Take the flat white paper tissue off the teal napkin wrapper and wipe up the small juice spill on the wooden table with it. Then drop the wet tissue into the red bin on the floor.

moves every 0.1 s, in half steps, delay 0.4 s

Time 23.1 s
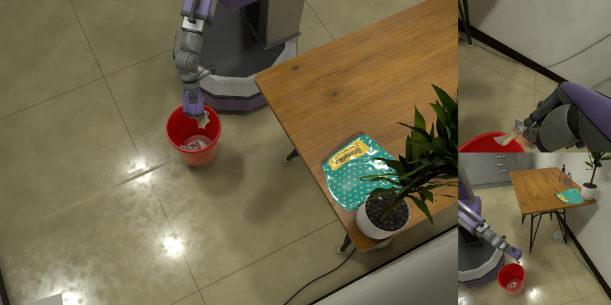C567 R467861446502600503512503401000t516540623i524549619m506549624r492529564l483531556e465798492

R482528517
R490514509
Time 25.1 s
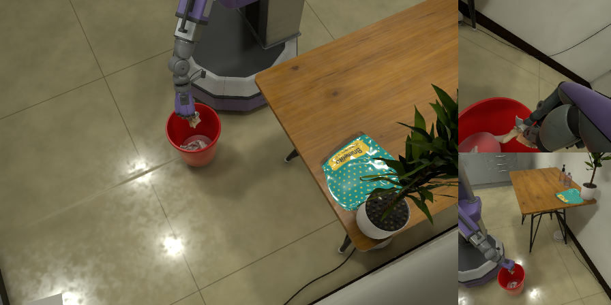C567 R457883457501600503512503401000t516540623i524549619m506549624r492529564l483531556e457816501

Rt499460499i500533502m500537499
Rt499471499i498523499m499520498
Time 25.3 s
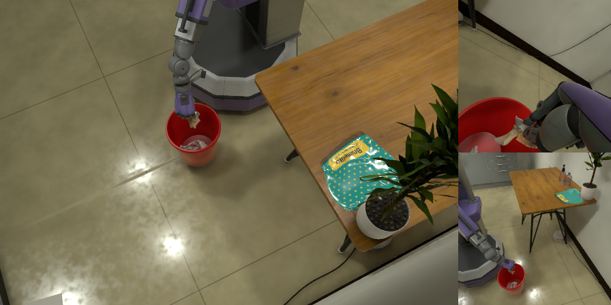C567 R457883457501600503512503401000t516540623i524549619m507549624r492529564l483531556e457816501

Rt499488499m499509499
hold
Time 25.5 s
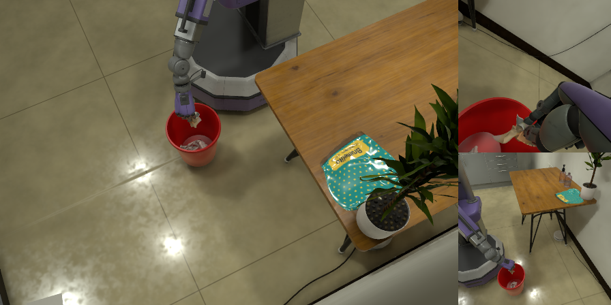C567 R457883457501600503512503401000t516542622i525554621m506554623r492529567l483531559e457816501

hold
hold
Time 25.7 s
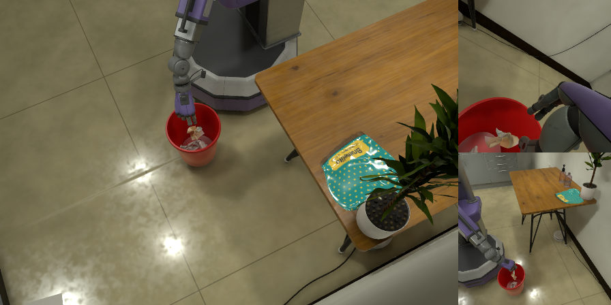C567 R457883457501600503512503401048t516517623i525580624m507581624r491531576l482531568e457816501

hold
hold
